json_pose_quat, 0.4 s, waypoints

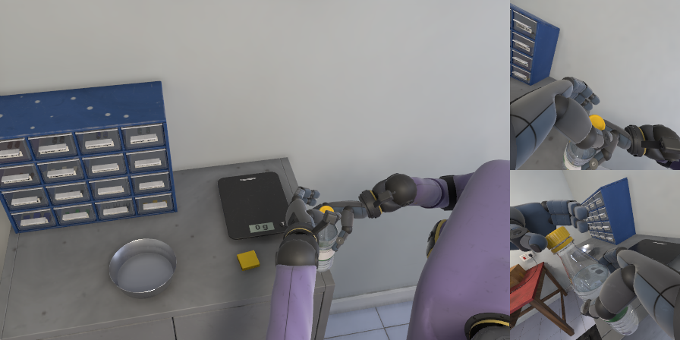R 444 62 125, 0 88 -48, 100 -1 -1, 51, tips 12 8 105, 26 74 107, 7 74 107. L 451 68 225, -28 -86 -42, -95 30 1, 50, tips 17 -7 105, 26 -72 106, 7 -72 106. Camera 179 756 997, 40 -62 -68, -83 -55 2
{"right": {"position": [0.444, 0.062, 0.125], "rotation": [0.361, -0.612, -0.605, -0.359], "gripper": 0.051, "thumb": [0.012, 0.008, 0.105], "index": [0.026, 0.074, 0.107], "middle": [0.007, 0.074, 0.107]}, "left": {"position": [0.451, 0.068, 0.225], "rotation": [0.438, 0.498, -0.678, 0.315], "gripper": 0.050, "thumb": [0.017, -0.007, 0.105], "index": [0.026, -0.072, 0.106], "middle": [0.007, -0.072, 0.106]}}

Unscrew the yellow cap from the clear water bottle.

{"right": {"position": [0.444, 0.062, 0.126], "rotation": [0.360, -0.612, -0.606, -0.358], "gripper": 0.035, "thumb": [0.019, 0.058, 0.086], "index": [0.026, 0.038, 0.093], "middle": [0.008, 0.052, 0.102]}, "left": {"position": [0.452, 0.068, 0.224], "rotation": [0.445, 0.470, -0.705, 0.291], "gripper": 0.047, "thumb": [0.017, -0.010, 0.106], "index": [0.026, -0.071, 0.106], "middle": [0.007, -0.073, 0.106]}}
